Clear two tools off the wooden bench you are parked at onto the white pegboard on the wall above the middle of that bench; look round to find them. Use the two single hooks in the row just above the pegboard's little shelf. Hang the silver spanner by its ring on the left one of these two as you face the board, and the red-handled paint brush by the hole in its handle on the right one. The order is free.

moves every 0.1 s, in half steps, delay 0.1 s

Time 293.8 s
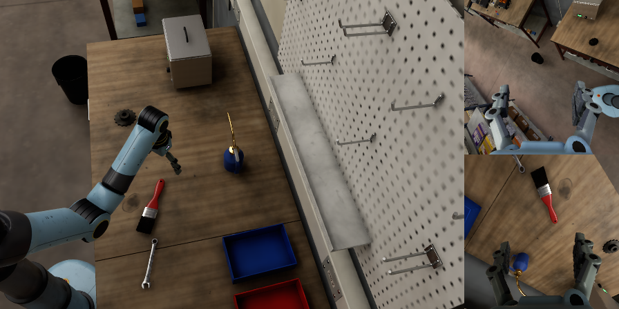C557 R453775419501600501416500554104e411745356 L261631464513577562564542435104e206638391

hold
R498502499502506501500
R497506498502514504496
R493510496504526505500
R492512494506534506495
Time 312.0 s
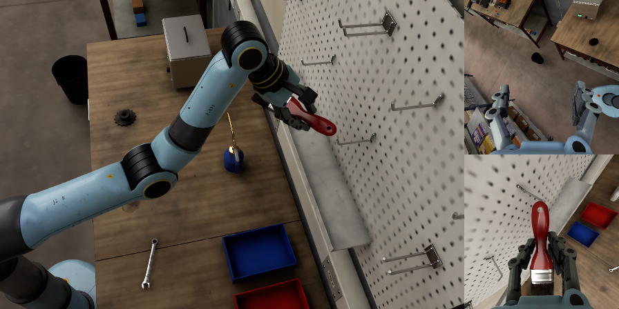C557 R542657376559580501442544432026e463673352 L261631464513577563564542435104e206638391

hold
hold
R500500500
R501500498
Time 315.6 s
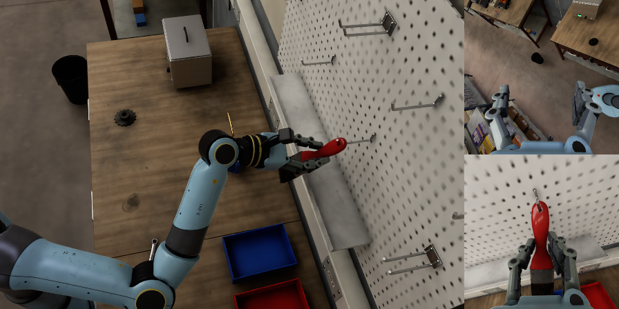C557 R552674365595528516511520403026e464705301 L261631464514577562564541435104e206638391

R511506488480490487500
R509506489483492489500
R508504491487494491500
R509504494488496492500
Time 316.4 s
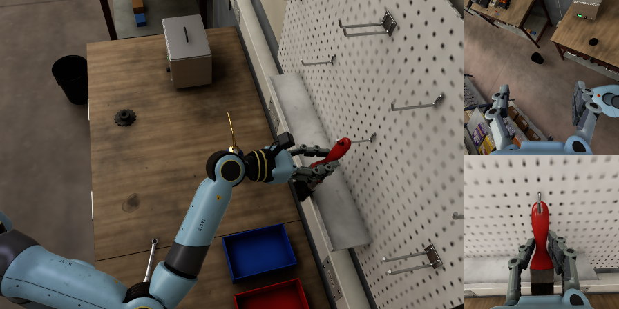C557 R557676362596517521521500402026e463701290 L261631464513577562564542435104e206638391

R512504503
R504502501
hold
hold
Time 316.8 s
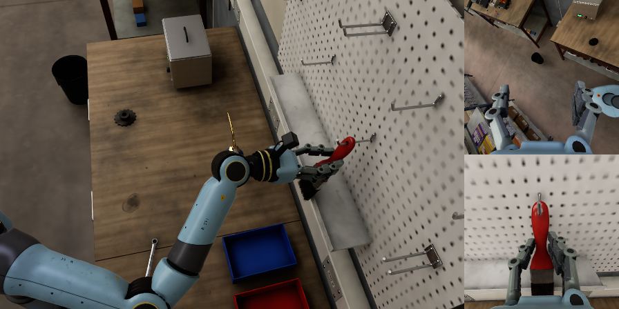C557 R559676363597515521521500402026e463704293 L261631464513577562564542435104e206638391

R501502498500500500532
hold
hold
R500498500
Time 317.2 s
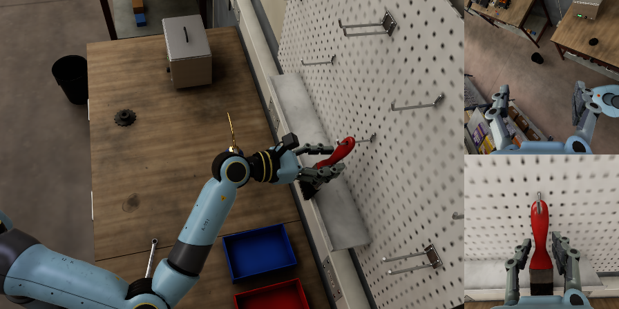C557 R559677363597515521521500402047e463704292 L261631464513577562564542435104e206638391

hold
hold
R496500499
R480498494
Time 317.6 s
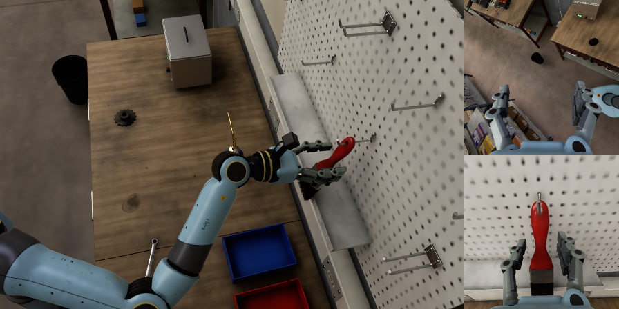C557 R559676363597515521521500402058e463704293 L261631464513577562564542435104e206638391

R458498491
R435498497498500506500
R421500507498500511500
R415500523498500518500
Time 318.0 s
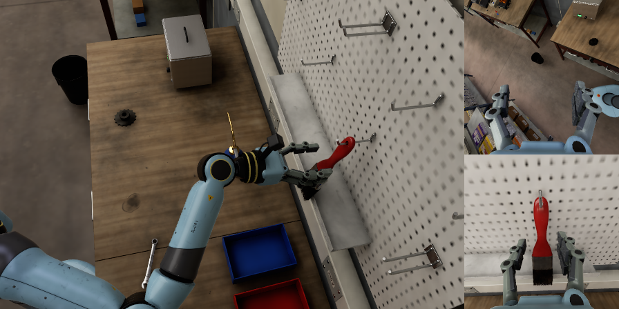C557 R549676362596517520521500402058e462698285 L261631464513577563564542435104e206638391

R418502532496500521500
R433502532496500521500
R452502525496500517500
R472500513
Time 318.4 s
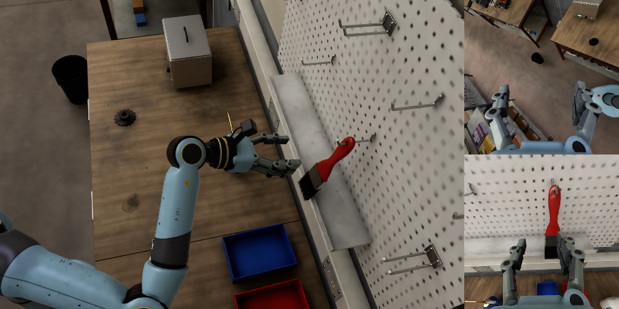C557 R534677368594529520521501402058e463701289 L261631464513577562564542435104e206638391

hold
hold
hold
R496510502509502504500
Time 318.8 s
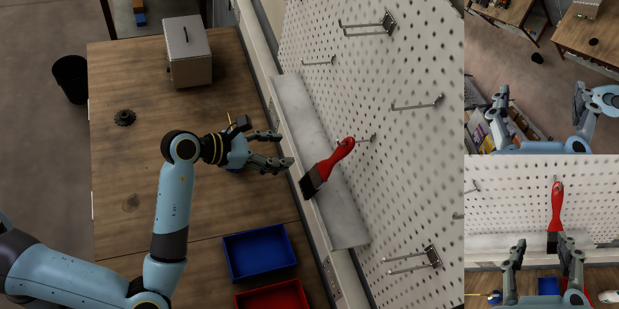C557 R532677368593532520520500402058e463704294 L261631464513577563564542435104e206638391

R491522503519506508500
R483534503527508511500
R481540504533510512500
R478542504536512514500
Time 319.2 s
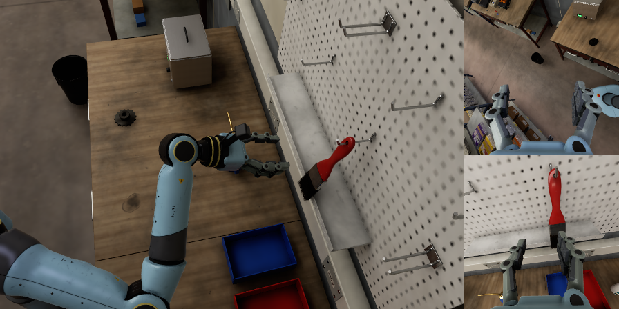C557 R530682369592534520516515402058e462705292 L261631464513577562564542435104e206638391

R478542504535512516500
R477542506535512516500
R478542504533512515504
R478542504533514515500
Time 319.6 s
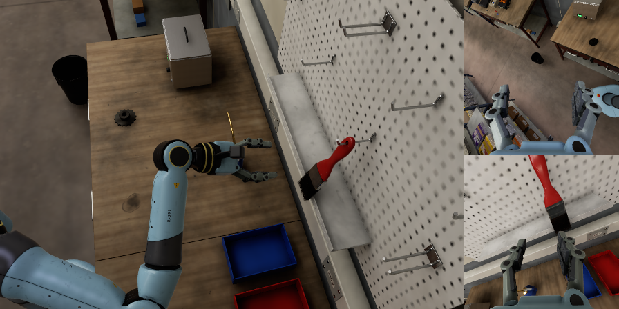C557 R525691370590538522505541409058e461705288 L261631464513577562564542435104e206638391

R476540503533514515500
R476542503535514516497
R477542502535514516500
R477540502533516515500
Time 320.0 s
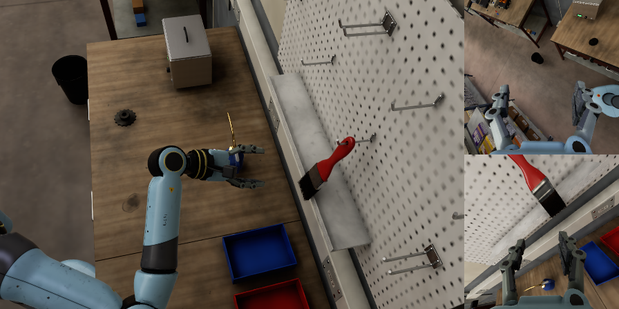C557 R520699371588542523491561421059e459706286 L261631464513577562564542435104e206638391

R474540502532516517500
R474540502532516517500
R476540501532516517500
R477540502532518517500
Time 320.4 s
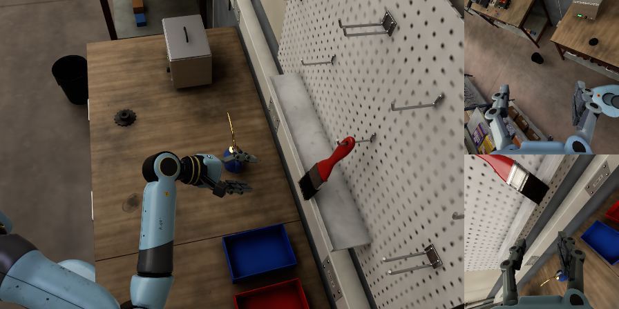C557 R516708372585546524476576440059e458708284 L261631464513577562564542435104e206638391

R474540502532518517500
R474540502532518517500
R476540501530518516500
R474540499530518516500
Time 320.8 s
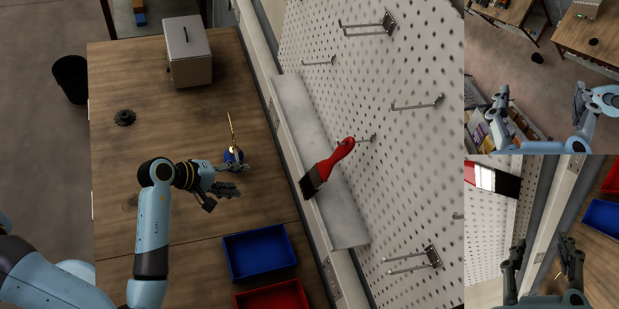C557 R511716372583550524460584462059e456711283 L261631464513577562564542435104e206638391

R474540499530520516500
R474538499530520516500
R474538499530520516504
R474538499529520517500
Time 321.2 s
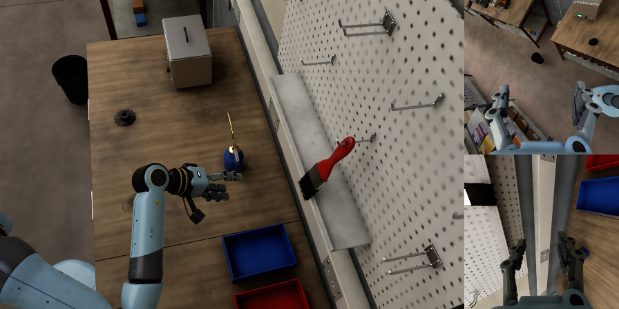C557 R505724372581554525448584487059e453716282 L261631464513577562564542435104e206638391

R472540498529522517500
R472538498529522517497
R472538498529522517500
R475536498528522516500
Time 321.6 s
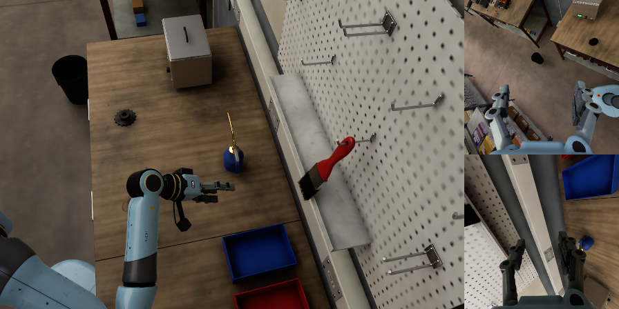C557 R500732372578558525438577513060e449722282 L261631464513577562564542435104e206638391

R473538497528524516500
R473538497529524514500
R472536498529524514500
R472536498528524516500
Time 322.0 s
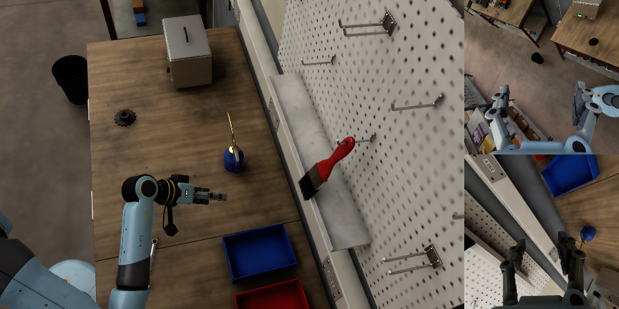C557 R495740371575561524434565539060e444727282 L261631464513577562564542435104e206638391

R473536497526524515500
R472536496526524515500
R472536496526526515500
R471534497526526515500
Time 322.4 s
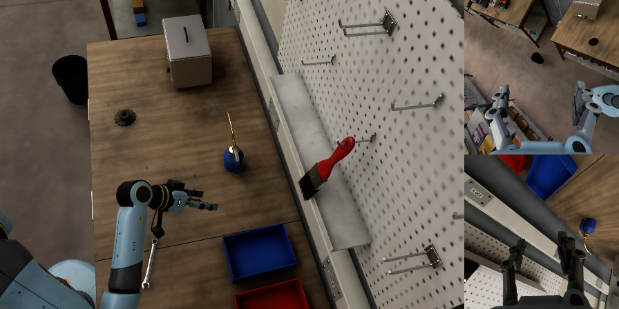C557 R489747371572565524437548561060e438733282 L261631464513577562564542435104e206638391

R472534496526526515504
R472534496526526515500
R472534496526526515500
R472536496525528517497
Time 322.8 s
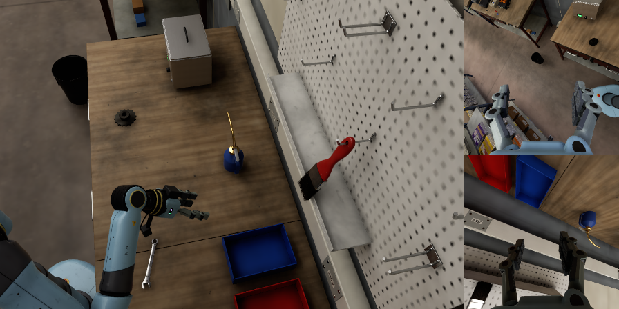C557 R483754370570568523446529579064e431739282 L261631464513577562564542435104e206638391

R472534496523528516500
R472534496523528516500
R470534494524528514500
R471532493524528514500
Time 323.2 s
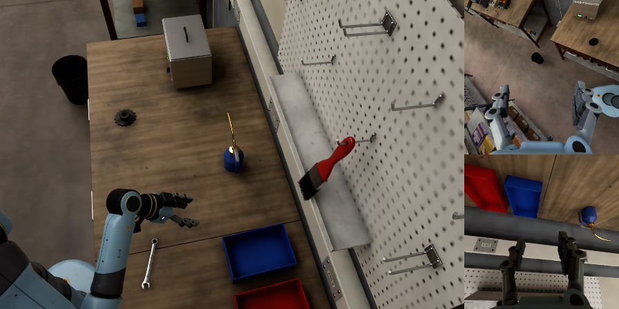C557 R478762369566572522461508592061e424744282 L261631464513577562564542435104e206638391

R473532494523530513500
R473532494522530514500
R470532494522530514500
R470532494523530513500
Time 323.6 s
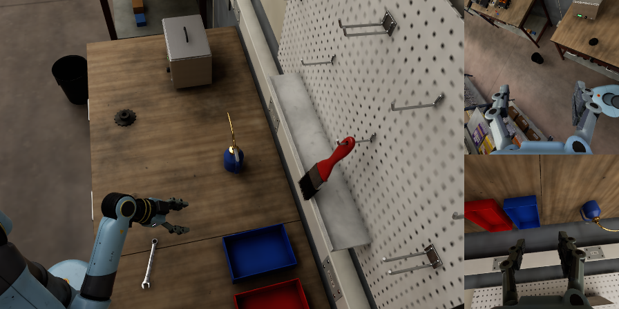C557 R472768368563575520481490598061e415748283 L261631464513577562564542435104e206638391

R471532493523530513500
R471530493520530513500
R471530493520530513500
R470532494520532513500
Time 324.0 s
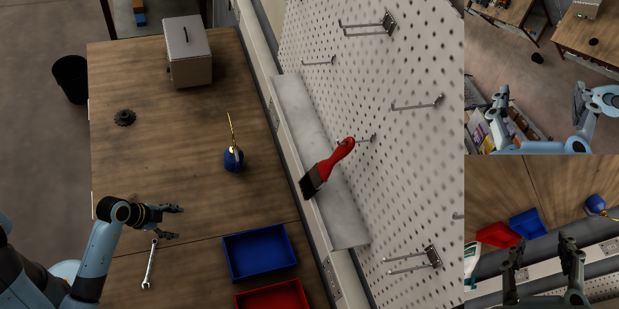C557 R466775367560577519504474596061e407751283 L261631464513577562564542435104e206638391

R472530496521532512504
R471528493521532512500
R472530491520532513500
R472530491518534512497
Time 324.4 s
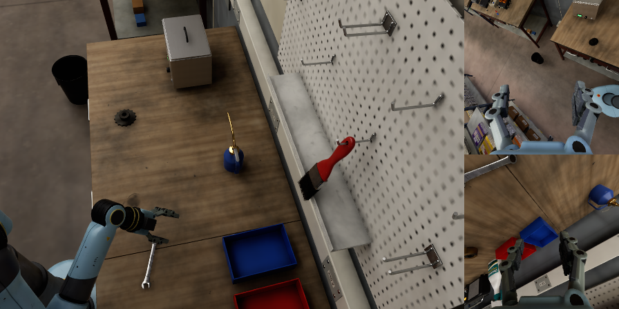C557 R460781365558580517528461588065e398753284 L261631464513577562564542435104e206638391

R471530493518534512500
R470528494519532511500
R471528493519532511500
R471528493517534511500
